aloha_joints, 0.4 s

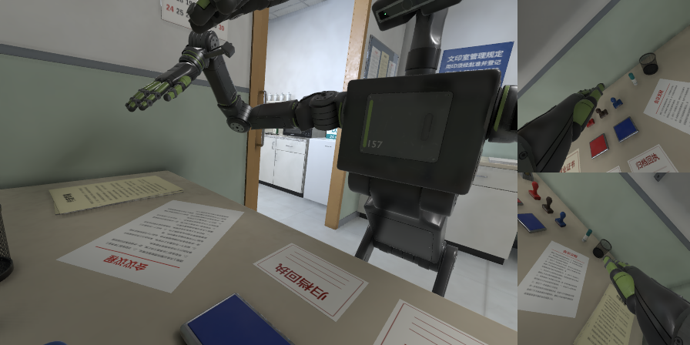R joints 56 74 -18 107 83 -94 10, 435 -405 1043, -1 -1 -100, 97 22 -1, 29, tips 56 104 75, 26 143 98, 4 153 102, -18 145 97, -40 123 85. L joints 115 11 -80 87 78 -96 74, 492 -34 1112, 0 0 -100, -100 0 0, 28, tips 56 -104 75, 26 -140 101, 5 -153 102, -17 -145 98, -40 -121 87. Torso joints 332. Camera 700 153 1055, -69 -69 -23, -71 70 6
[2.007, 0.188, -1.404, 1.512, 1.357, -1.682, 1.297, 0.29, 0.056, -0.104, 0.075, 0.026, -0.140, 0.101, 0.005, -0.153, 0.102, -0.017, -0.145, 0.098, -0.040, -0.121, 0.087, 0.970, 1.298, -0.312, 1.859, 1.451, -1.638, 0.181, 0.31, 0.056, 0.104, 0.075, 0.026, 0.143, 0.098, 0.004, 0.153, 0.102, -0.018, 0.145, 0.097, -0.040, 0.123, 0.085, 0.332]

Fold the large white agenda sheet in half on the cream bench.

[2.011, 0.187, -1.401, 1.508, 1.361, -1.686, 1.293, 0.30, 0.056, -0.104, 0.075, 0.026, -0.143, 0.097, 0.005, -0.153, 0.102, -0.017, -0.145, 0.097, -0.040, -0.123, 0.085, 0.704, 1.186, -0.152, 1.891, 1.466, -1.543, -0.016, 0.31, 0.056, 0.104, 0.075, 0.026, 0.144, 0.097, 0.004, 0.153, 0.102, -0.017, 0.144, 0.097, -0.040, 0.122, 0.086, 0.329]
